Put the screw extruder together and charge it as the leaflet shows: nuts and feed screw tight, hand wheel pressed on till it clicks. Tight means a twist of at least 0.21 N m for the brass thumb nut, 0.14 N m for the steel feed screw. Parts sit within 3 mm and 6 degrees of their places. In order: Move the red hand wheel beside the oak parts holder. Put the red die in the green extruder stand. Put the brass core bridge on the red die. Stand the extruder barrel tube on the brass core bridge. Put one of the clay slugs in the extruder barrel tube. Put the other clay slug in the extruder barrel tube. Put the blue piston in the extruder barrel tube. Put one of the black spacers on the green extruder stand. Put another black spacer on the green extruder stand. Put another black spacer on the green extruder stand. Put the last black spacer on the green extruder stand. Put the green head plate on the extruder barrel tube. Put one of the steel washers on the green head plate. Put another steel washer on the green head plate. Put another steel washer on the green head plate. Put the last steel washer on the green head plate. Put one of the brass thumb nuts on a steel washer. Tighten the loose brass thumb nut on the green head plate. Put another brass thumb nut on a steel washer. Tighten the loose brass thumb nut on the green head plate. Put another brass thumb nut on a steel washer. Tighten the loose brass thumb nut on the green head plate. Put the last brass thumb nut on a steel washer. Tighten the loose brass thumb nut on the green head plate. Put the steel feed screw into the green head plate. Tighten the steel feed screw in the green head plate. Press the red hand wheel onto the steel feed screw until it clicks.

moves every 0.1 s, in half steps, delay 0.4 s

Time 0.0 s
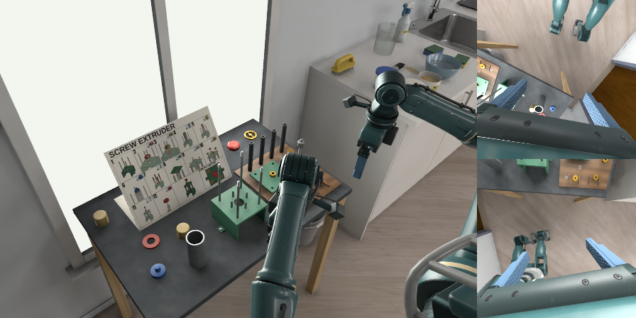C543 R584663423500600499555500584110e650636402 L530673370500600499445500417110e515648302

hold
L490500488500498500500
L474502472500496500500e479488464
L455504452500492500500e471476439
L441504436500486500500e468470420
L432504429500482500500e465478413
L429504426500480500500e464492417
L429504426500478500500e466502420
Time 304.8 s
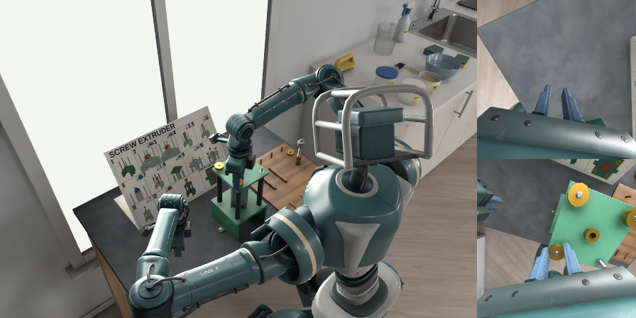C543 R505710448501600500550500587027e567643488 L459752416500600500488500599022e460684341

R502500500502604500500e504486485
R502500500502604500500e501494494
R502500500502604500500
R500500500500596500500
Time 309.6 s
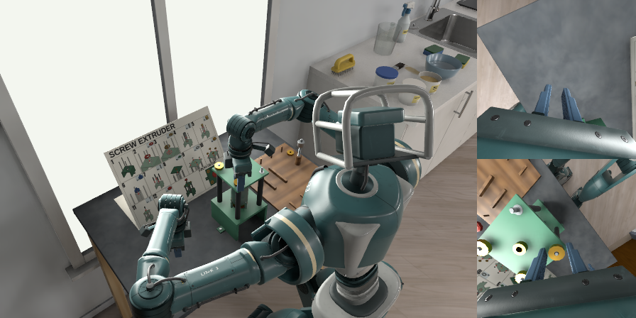C543 R505710448500600500519500402038e558672498 L459752416500600500488500599022e460685341

hold
hold
R500500500500524500500e508472499
R500500500500566500500e512458498
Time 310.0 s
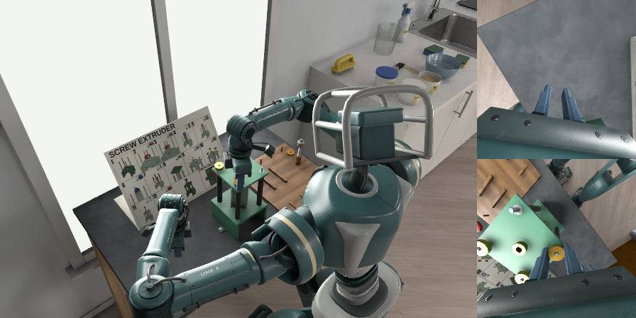C543 R505710448500600500520500402027e558672498 L459752416500600500488500599022e460685341

R500500500500594500500
R500500500500602500500e507478497
R500500502500604500500
R500500502500606500500e507478495
R500500502500604500500
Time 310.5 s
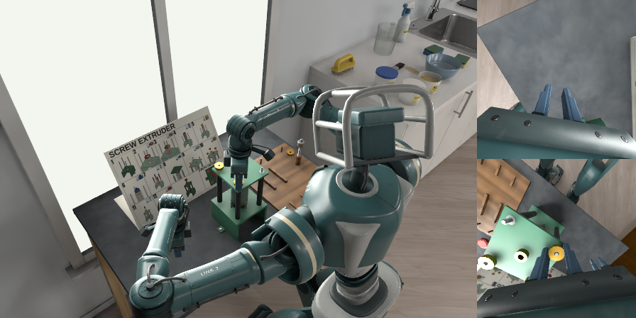C543 R505710448501600500478500402027e560666498 L459752416500600500488500599022e460685341

R500500502500604500500
R500500502502604500500e509474493
R500498502502604500500
R500498502502604502500
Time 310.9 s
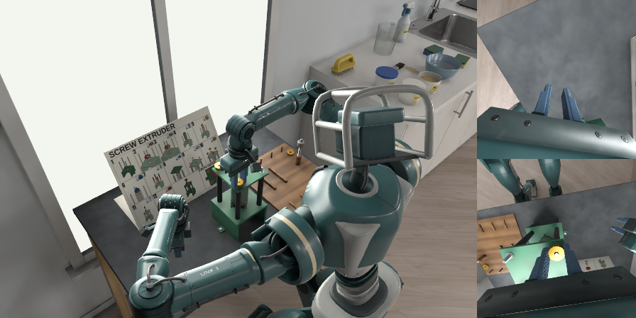C543 R505710448501600500421501439027e561663497 L459752416500600500488500599022e460685341

R500498502500604502500
R502498502500604500500
R502500502502604500500
R502500502502604500500e510470487
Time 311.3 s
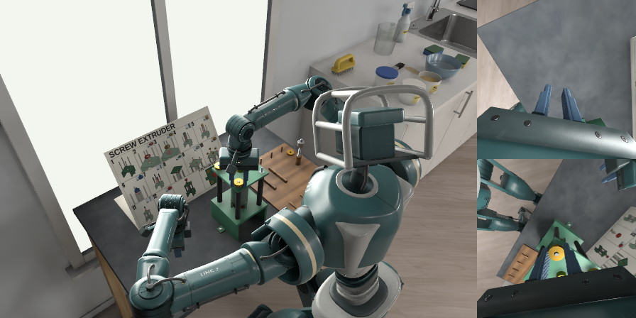C543 R505710448501600500401501512027e562658496 L459752416500600500488500599022e460685341

R502498502500604500500
R502500502502604500500
R502498502502604500500e511468481
R502498502502604500500
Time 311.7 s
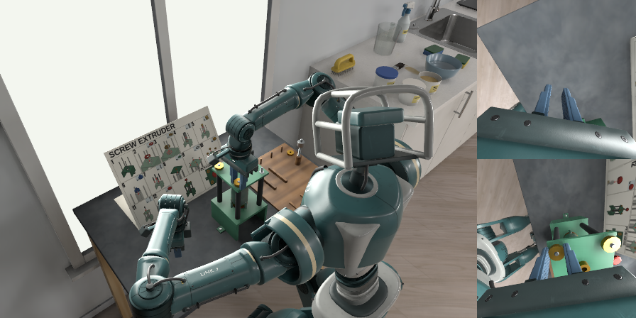C543 R505711448501600500447501585027e564653494 L459752416500600500488500599022e460685341

R502498500502604500500e512466478
R502498500502604500500
R502498500502604500500e512466474
R502498500502604500500
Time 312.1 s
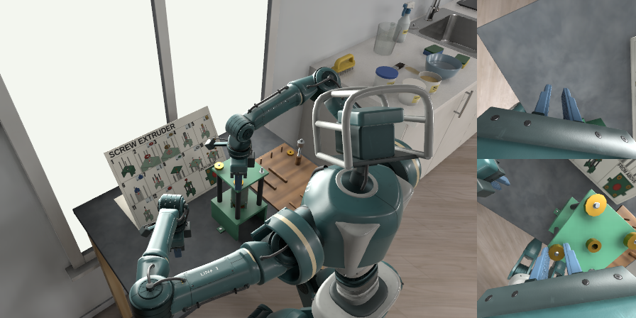C543 R505711448501600500512500599027e565648491 L459752416500600500488500599022e460685341

R502498500502604500500e511468469
R502498500500604500500
R502498500502604500500e506488487
R500498500502604500500
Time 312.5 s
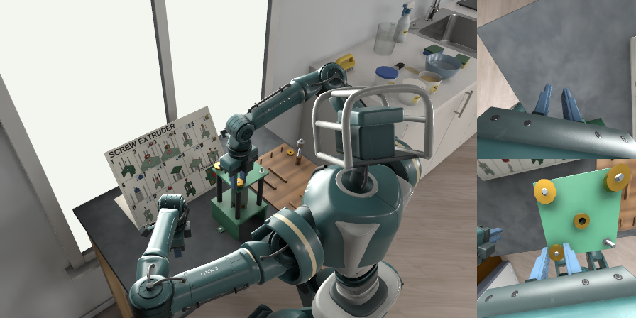C543 R505711448501600500585499553027e568640485 L459752416500600500488500599022e460685341

R500498500500604502500
R500498500500580502500
R500498500500538500500
hold
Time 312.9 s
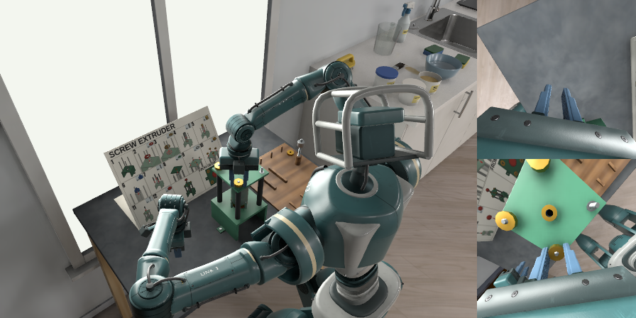C543 R505711448501600500597499478027e569636481 L459752416500600500488500599022e460685341

hold
hold
hold
hold
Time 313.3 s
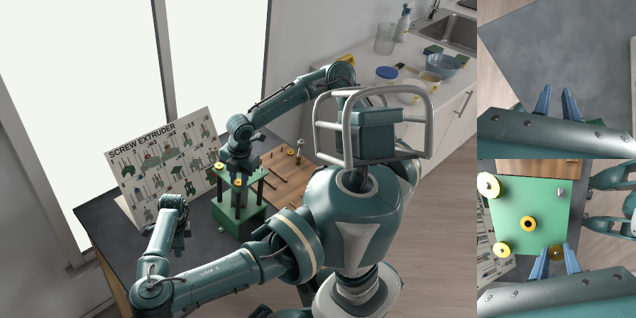C543 R505711448501600500583499444027e570634478 L459752416500600500488500599022e460685341

R500496500
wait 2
R500496500502500500515
R500496500502500500511
R500500500500500500500
R500502500
R500500500500478500500
R502500500500436500500
R502502500500406498500e491524531
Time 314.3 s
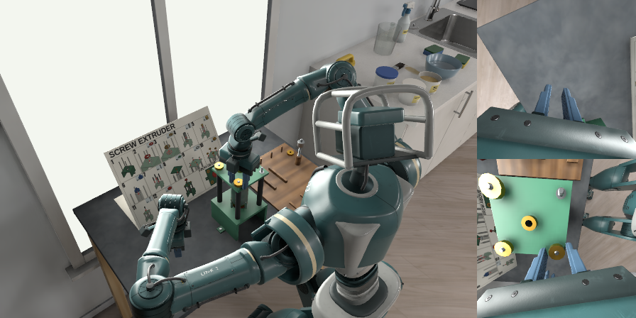C543 R505710448501600500583500444038e570634478 L459752416500600500488500599022e460685341

R500502500500398498500
R498500500500396500500e489528529
R500500500500396500500
R500500500500396498500
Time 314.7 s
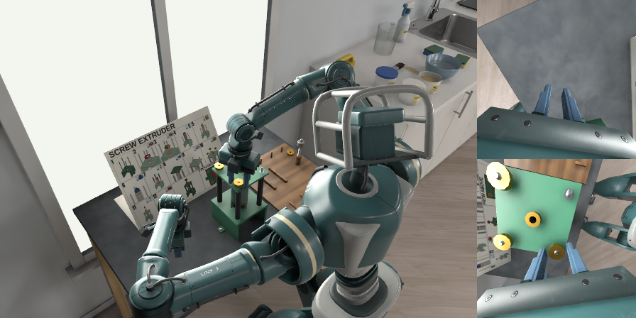C543 R505710448501600500596500473038e569637482 L459752416500600500488500599022e460685341

R500500500500396498500e491530521
R500500500500396500500
R500500500500396500500e491526519
R500500500500396498500
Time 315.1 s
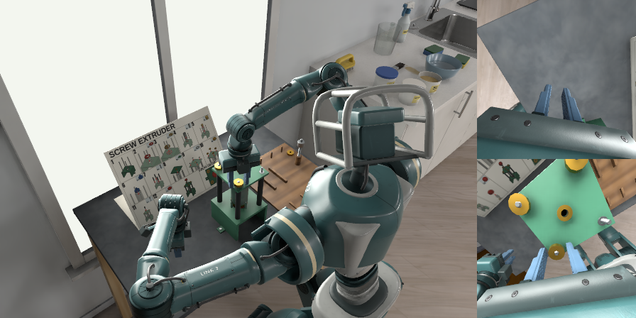C543 R505710448500600500587500549038e567644488 L459752416500600500488500599022e460685341

R500500500500398498500
R500502500500398498500e492528513
R500500500500396500500
R500500498500396500500e493524509
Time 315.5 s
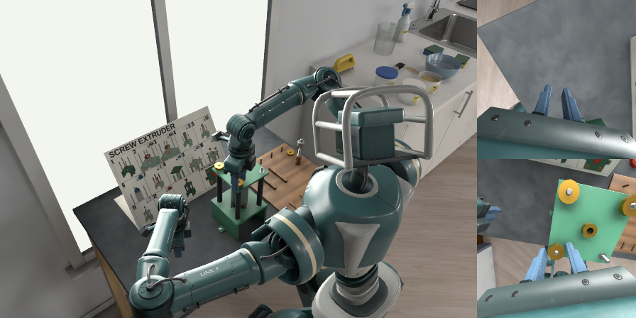C543 R505710448500600500527500596038e565650493 L459752416500600500488500599022e460684341

R500500500500396500500
R500500500500396498500
R500502500500396498500e491522505
R500502500500398500500
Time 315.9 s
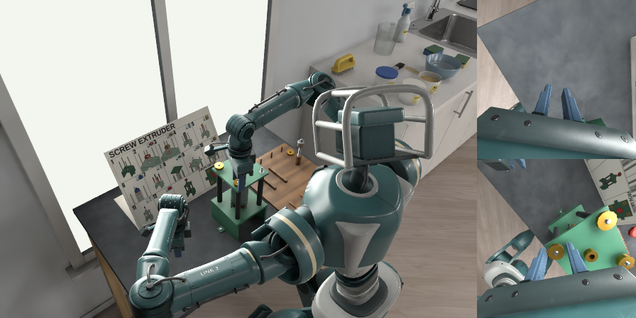C543 R505710448501600500451500587038e563656495 L459752416500600500488500599022e460685341

R500500500500396500500
R500500500500396500500e493518503
R500500500500396500500
R500500500500396500500
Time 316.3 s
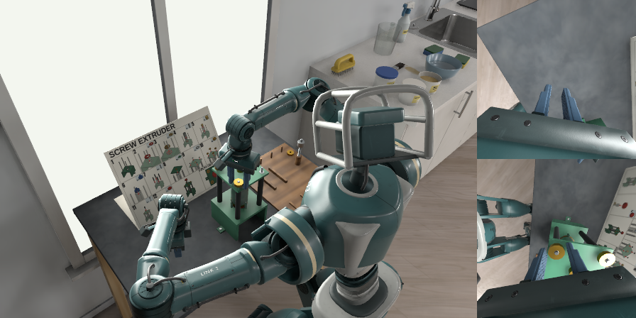C543 R505710448501600500404501527038e561662497 L459752416500600500488500599022e460685341

R500500498500396500500e494518501
R500500500500396500500
R500500500500396498500
R500500500500396500500e492516499
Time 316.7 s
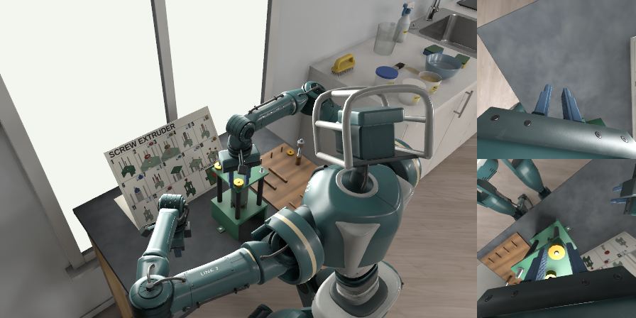C543 R505710448501600500413500451038e560667498 L459752416500600500488500599022e460685341

R500500500500396500500
R500500500500420500500
R500500500500462500500
hold
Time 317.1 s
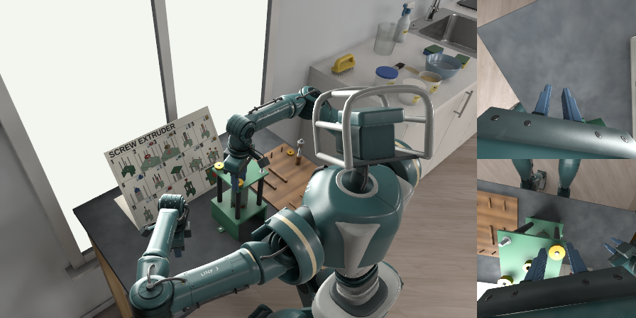C543 R505710448501600500473500404038e559670498 L459752416500600500488500599022e460685341

R500500500500500500500
R500502500500500500462
hold
R500500500
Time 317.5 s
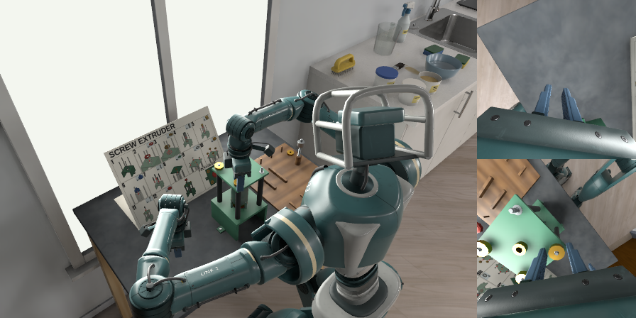C543 R505710448501600500519500402038e558672498 L459752416500600500488500599022e460685341

hold
hold
hold
hold
hold
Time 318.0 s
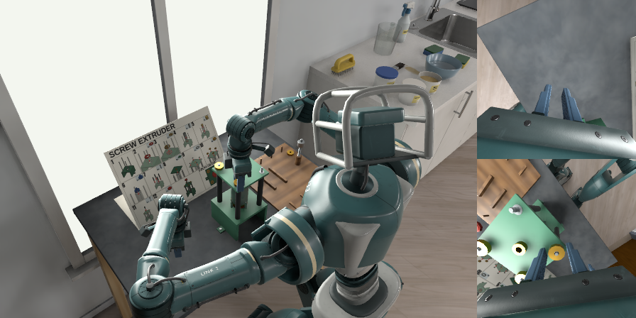C543 R505710448501600500519500402038e558672498 L459752416500600500488500599022e460685341

R500500500500524500500e504490501
R500500500500566500500
R500500500500594500500
R500500500500602500500e506482499
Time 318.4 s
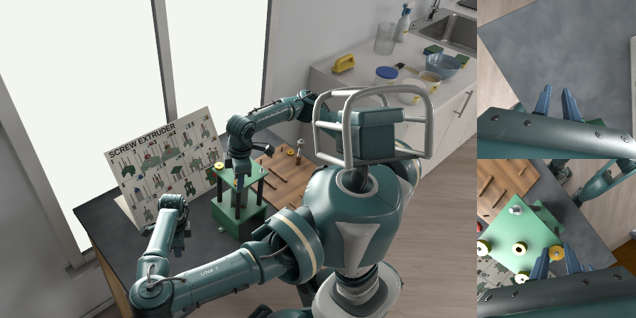C543 R505710448501600500519500402027e558672498 L459752416500600500488500599022e460685341

R500500500500604500500
R500500502500604500500
R500500502500604500500e506480499
R500500502502606500500
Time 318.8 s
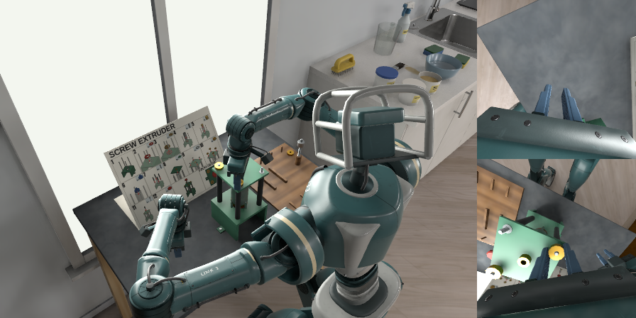C543 R505710448501600500469500405027e559670498 L459752416500600500488500599022e460685341

R500500502502604500500
R500500502502604500500e511476498
R500500502502604500500
R500500502502604500500
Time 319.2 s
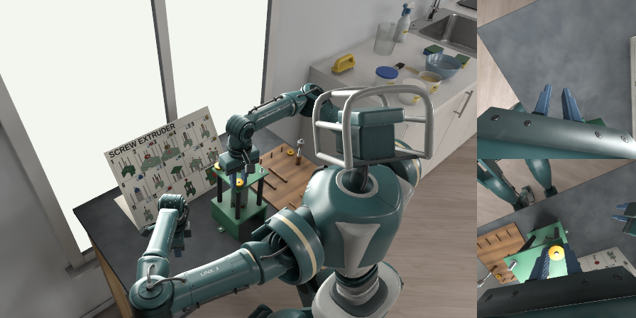C543 R505710448501600500407501464027e560665497 L459752416500600500488500599022e460685341

R500500502502604500500e509474493
R502500502502604502500
R502500502502604500500e509472491
R502500502502604500500
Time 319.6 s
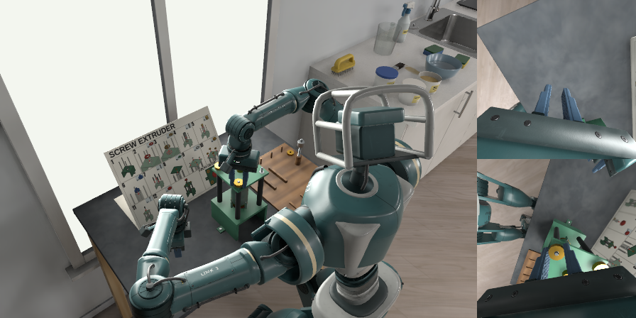C543 R505710448501600500409501541027e561661497 L459752416500600500488500599022e460685341

R502500502502604500500e510472487
R502500502502604500500
R502500502502604500500e510468485
R502500502502604500500
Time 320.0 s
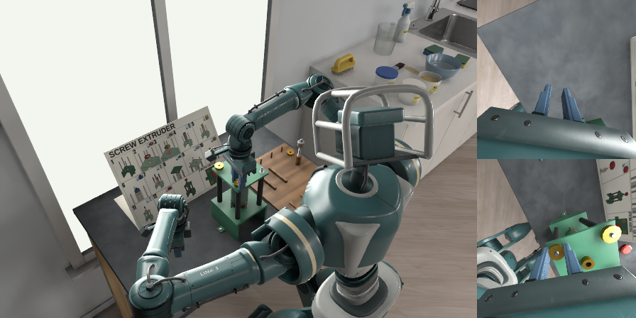C543 R505710448501600500464501593027e563655495 L459752416500600500488500599022e460685341

R502500502502604500500e509468481
R502500500502604500500
R502500500502602500500e512468476
R502500500500602500500
